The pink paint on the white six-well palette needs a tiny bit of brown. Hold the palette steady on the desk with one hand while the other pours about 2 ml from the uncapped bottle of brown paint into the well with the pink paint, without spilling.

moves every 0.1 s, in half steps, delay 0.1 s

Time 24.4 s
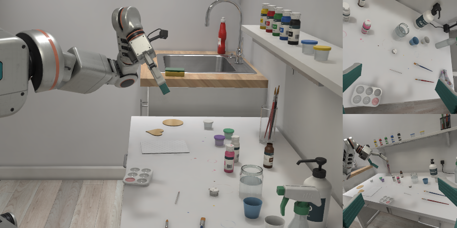C518 R399583502584507554554502416144e292644467 L498595611549577459489458410144e458602699

hold
Re485488489
Re465470475 L500500500
Re447450461
Re439440458
Re439434458
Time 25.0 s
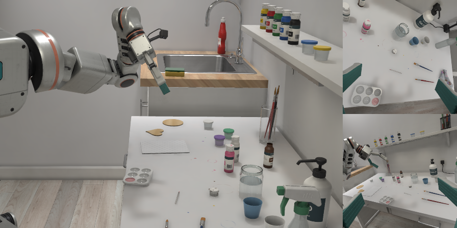C518 R399583502584507554554501416144e288640463 L498595611549577458489458410144e458602699

Re442430461
Re447428464
Re451428466
Re455426470
R505506506500500500460e470438475 L507502502500500500460
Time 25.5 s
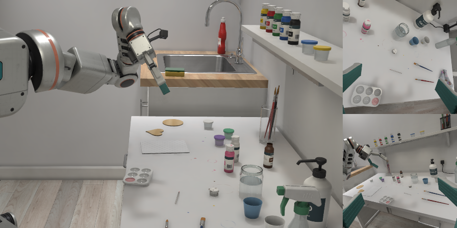C518 R399583502584507554554502416144e274622454 L498595611549577459489458410144e458602699

R519516521499498501460e503468482 L522506507503500500460
R534532539497496503460e538498488 L540512515507498499460
R552546553496494504460 L558516521509498498460
R563556565496492504460 L568518526510498496460
R569562575494490505460 L576522529510496496468
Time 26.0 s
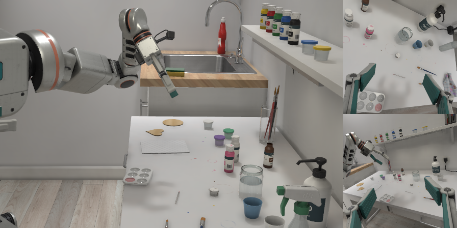C518 R407590510582510556557501418089e281621451 L506597614550578462489462408087e458603698

R573566580494490505460 L583526531511496498500
R574568581494492508460 L587528530513496497500
R574568581494492508460 L589528531513496497500
R574568584493492507465 L589530531512496495500
R576570583493492507500 L590530533512496495500
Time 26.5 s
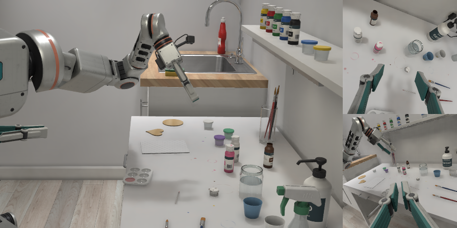C518 R421602526578515561562500421000e299627453 L523602619551580470491470405068e459604697

R576572583493492507500 L592534531513496494500
R574570581494492508500 L592534531513496494500e512500487
R574570581495490507500 L589536531514496495500e514498485
R574570581494490505500 L587536530513496497500
R574572581494490505500 L587538530512496495500
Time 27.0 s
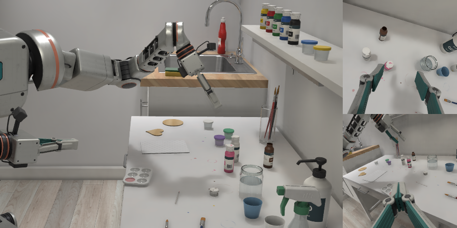C518 R437617543572521566567500426000e320634461 L542610626554582480493480402068e462602695

R573572582493492507500 L586540528513496494500
R573572580493492507500 L586544525513496494500
R573572580493492507500 L585546524513496494500
R573574580494492508500 L584550522512498495500e522512467
R573574580495492507500 L579552521512498495500
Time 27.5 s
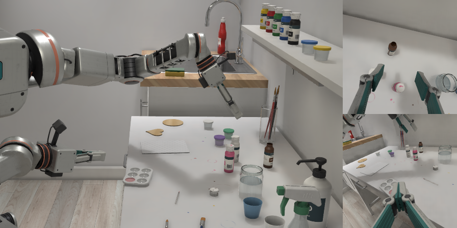C518 R455634563566528570573500432000e341637475 L562620633556582490496491400068e466599691

R573576580494492505500 L577558518512498495500
R570574577494492505500 L569560514512496495500
R564572572494492505500 L559558509512496495500
R557564564494494505500 L546556507
R548558554 L538550504
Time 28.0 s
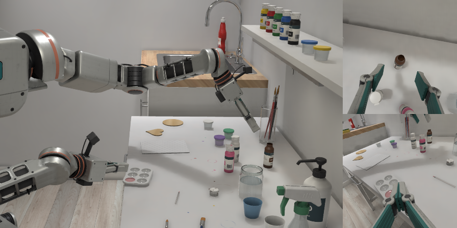C518 R468648578560533573577500437000e354637488 L575631636558582498498499400068e470605682

R536546540e531496544 L527542503
R520530522 L516526500500500497500
hold
R503502500
hold
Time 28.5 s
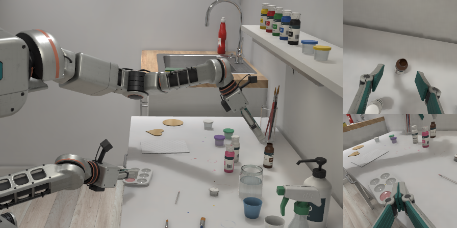C518 R473656584559534573578500437000e360636497 L580638637559581499498500400068e471609678

hold
hold
Re505486488
Re514468474
Re521450466
Re524444463
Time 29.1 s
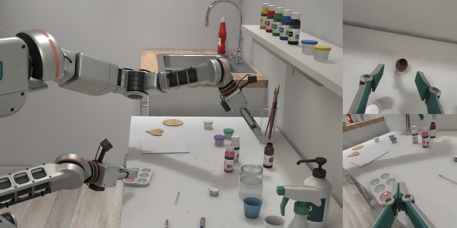C518 R473656584559534573578500437000e362632494 L580638637559581499498500400068e471609678

Re525440468
R500500500e524440473
Re524442479
Re522444483
Re521450487
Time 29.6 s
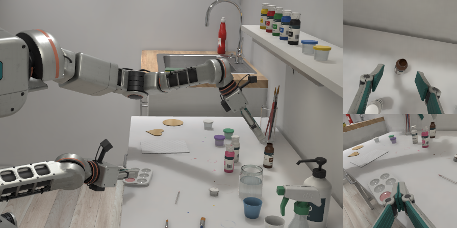C518 R473656584559534573578500437000e367619488 L580638637559581499498500400068e471609678

Re518454490
R503500503e516466497 L501504499
R511504509e513486512 L509520498
R519508515500498500500e511510528 L517540495
R525514523e510526542 L526560493
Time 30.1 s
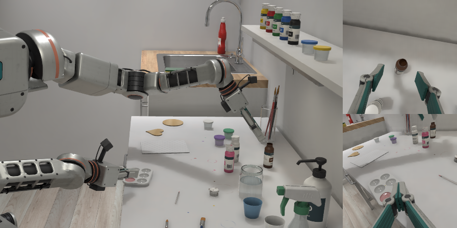C518 R474656585559534573578500437000e370614489 L580640636559581499498500400068e471610677

R527518527500496500500e511532549 L530568492
R525524526e510532550 L533568492
R521526521500496500500e507532547 L534562494
R518526514 L531552496
R512526508 L526540499
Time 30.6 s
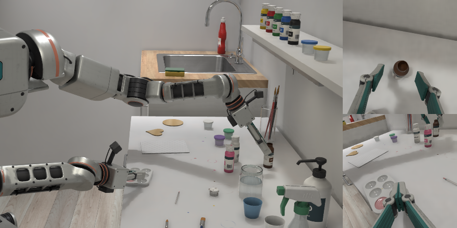C518 R480660590557534575579500439000e372621499 L587654635558581499498500400068e473615669

R507522507
R503518503 L506510500
R501510501 L501502499
hold
hold
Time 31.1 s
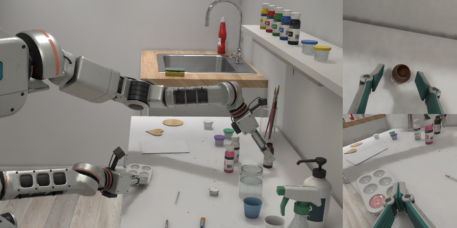C518 R481664591557534575580500439000e372623502 L590657635559581499498500400068e474616667

hold
hold
hold
hold
hold
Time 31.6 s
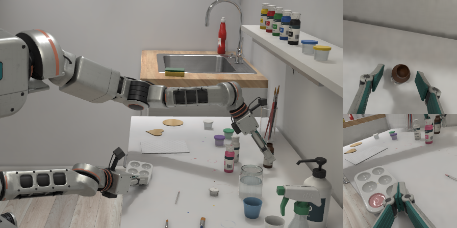C518 R481664591557534575579500439000e372623502 L590658635559581499498500400068e474616667

hold
hold
hold
hold
hold
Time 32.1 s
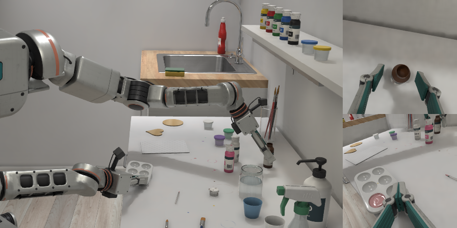C518 R481664591557534575580500439000e372623502 L590658635559581499498500400068e474616667

hold
hold
hold
hold
hold
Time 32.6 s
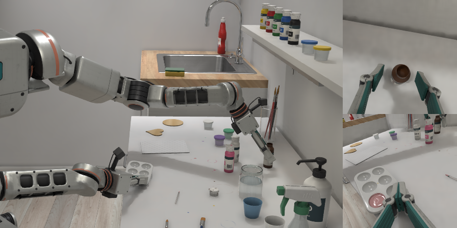C518 R481664591557534575580500439000e372623502 L590658635559581499498500400068e474616667

hold
hold
hold
hold
hold
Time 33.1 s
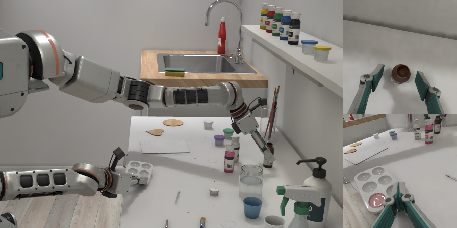C518 R481664591557534575580500439000e372623502 L590658635559581499498500400068e474616667

hold
hold
hold
hold
hold
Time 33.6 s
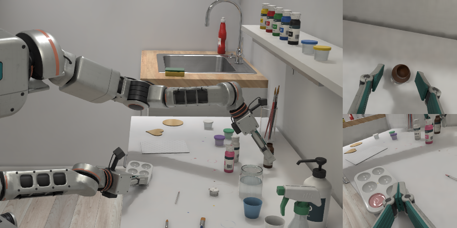C518 R481664591557534575580500439000e372623502 L590658635559581499498500400068e474616667

hold
hold
hold
R500498500
R500496500
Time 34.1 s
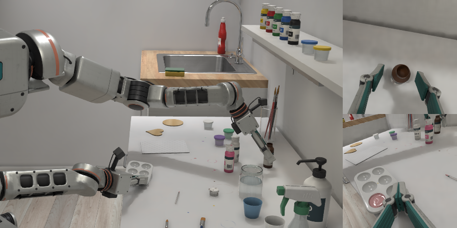C518 R481664591557534575580500439000e372623502 L590658635559581499498500400068e474616667

R500492500e503488495
R499488499e505484490
R497480497
R495470494
R492462488
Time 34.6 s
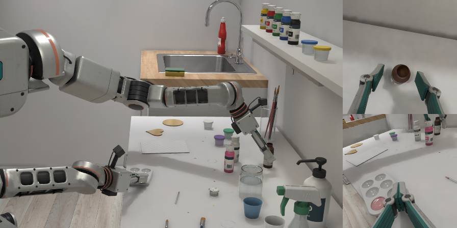C518 R481662591557534575579500439000e373620499 L590658635559581499498500400068e474616667

R494468490
hold
hold
R500498500
hold
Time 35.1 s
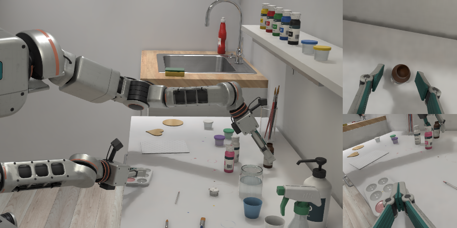C518 R480657590557534575579500439000e373617496 L590658635559581499498500400068e474616667

hold
hold
hold
hold
hold
